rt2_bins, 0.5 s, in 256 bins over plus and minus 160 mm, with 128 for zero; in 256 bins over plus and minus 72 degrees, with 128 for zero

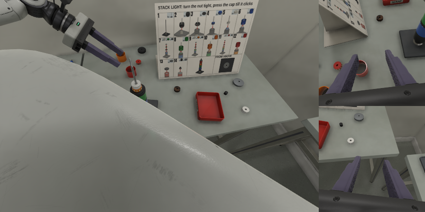R 450 -292 167, 60 38 -70, 53 -85 0, 50. L 369 413 144, 39 -59 -71, -83 -56 1, 60. Base. Head 35 60. Camera 125 38 473, 41 29 -87, 57 -82 0

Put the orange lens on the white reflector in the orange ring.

0 128 128 128 128 128 128 155 167 182 104 128 128 159 106 128 128 128 128 128
